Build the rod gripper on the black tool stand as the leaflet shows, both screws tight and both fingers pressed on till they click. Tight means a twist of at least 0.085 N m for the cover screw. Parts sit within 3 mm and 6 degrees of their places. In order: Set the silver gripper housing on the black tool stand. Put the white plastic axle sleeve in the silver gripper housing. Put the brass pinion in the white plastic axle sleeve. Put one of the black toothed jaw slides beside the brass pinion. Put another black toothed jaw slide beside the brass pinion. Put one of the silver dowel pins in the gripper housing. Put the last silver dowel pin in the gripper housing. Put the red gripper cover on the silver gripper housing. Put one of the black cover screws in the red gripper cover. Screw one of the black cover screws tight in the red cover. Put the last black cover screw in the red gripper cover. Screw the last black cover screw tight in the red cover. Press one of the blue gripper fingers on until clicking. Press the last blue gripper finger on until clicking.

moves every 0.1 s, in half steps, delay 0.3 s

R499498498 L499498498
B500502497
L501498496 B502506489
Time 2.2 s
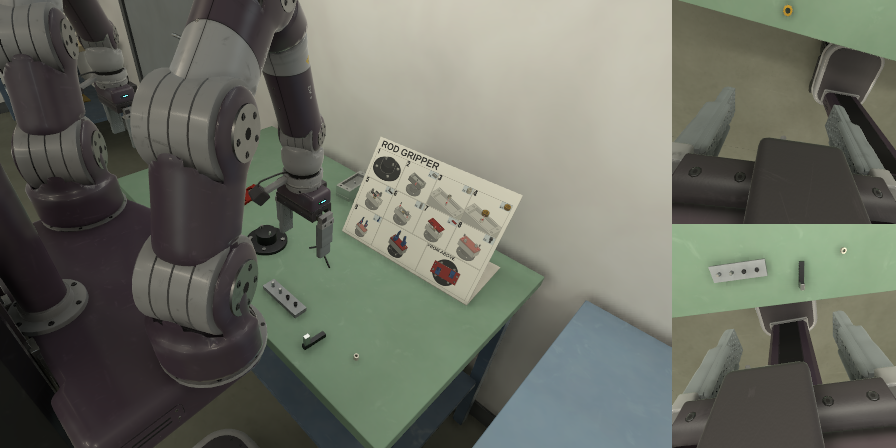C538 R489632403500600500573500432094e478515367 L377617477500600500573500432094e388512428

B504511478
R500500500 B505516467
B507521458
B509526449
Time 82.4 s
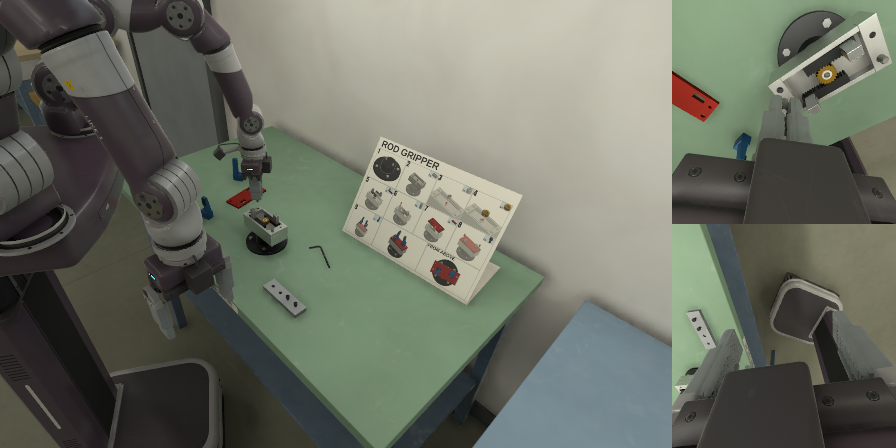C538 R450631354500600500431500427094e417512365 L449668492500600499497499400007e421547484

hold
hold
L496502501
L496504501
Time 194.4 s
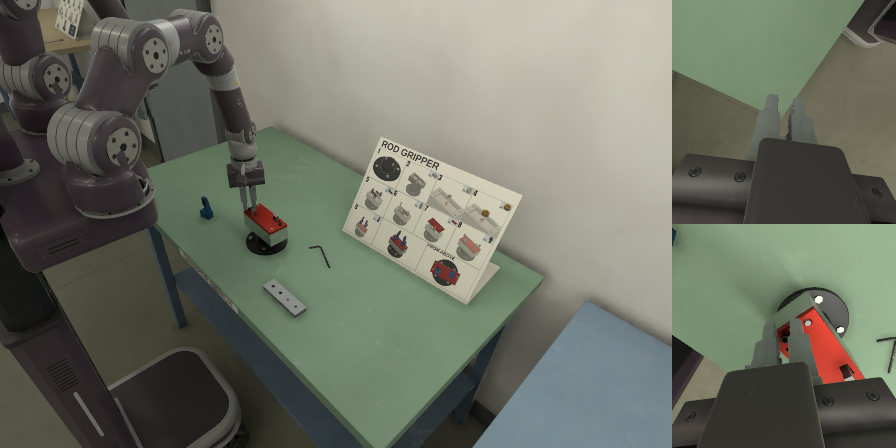C538 R443676489500600499593500536008e432554463 L363631539500600499455500411014e352516502

R503498497500508500500
R506498498500550500500
R508498500500594500500
R510498499499614498500
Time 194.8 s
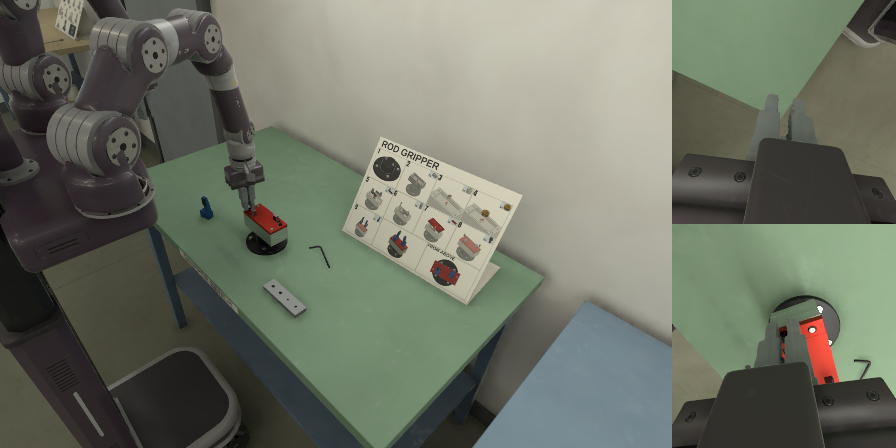C538 R443676489500600500584500554008e432554463 L363631539500600499455500411014e352516502

R508498498501610498500
R506498498501572498500
R504498501502528499500
hold
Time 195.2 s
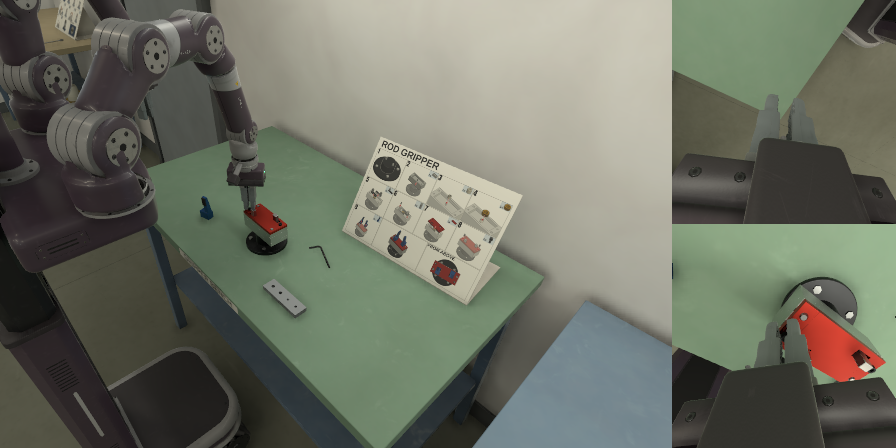C538 R444676489500600499600500490008e433554463 L363631539500600499455500411014e352516502

hold
R502498499500500500510 L508504500500492500525
R502496499500500500505 L522510506500480500500
R502486499 L541522514500464500500
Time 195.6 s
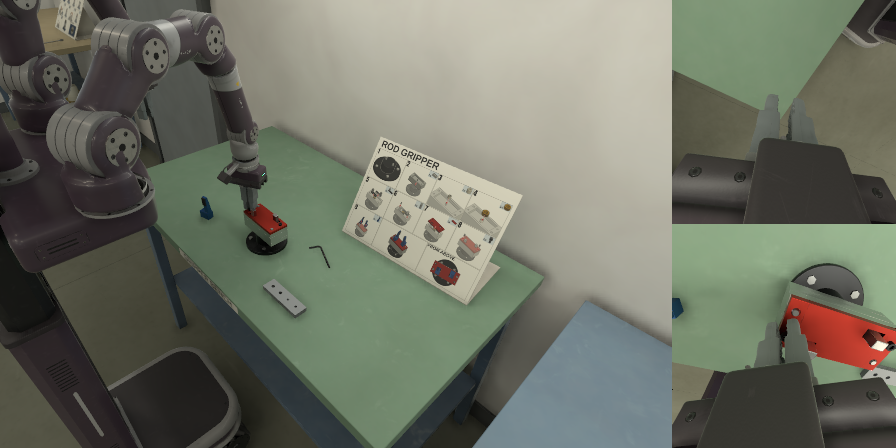C538 R445676489500600499595500469008e433554463 L363631539500600499455500411014e352516502

R501470496502502499500 L555532521500448500500
R503446487502506499500 L565540526502438499500
R508430469500510500500 L572542529502432499500
R523434440498520501500 L576544529502428499500
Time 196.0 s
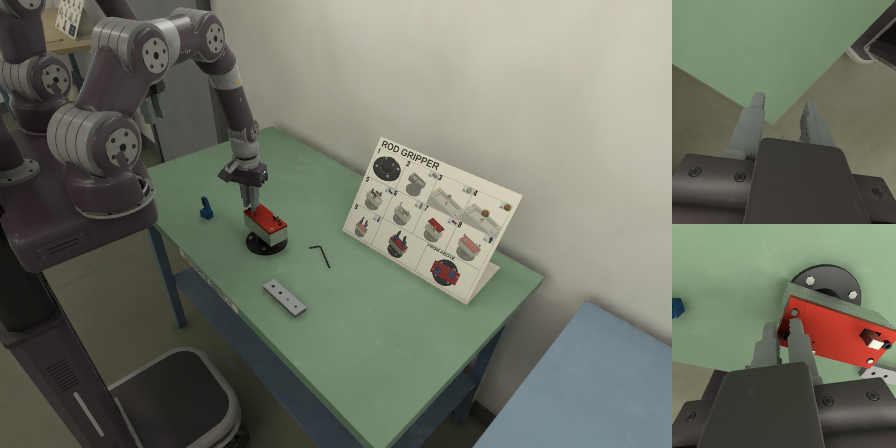C538 R445674489500600499595500469013e433553462 L369635542500600499474499403039e355519505

R534446417498530501500 L578544529502428499500
R539454405500534500500 L578544529501430498500
R540458402498534501500 L576544529501430498500
R540458402498536501500 L576546529501428498500
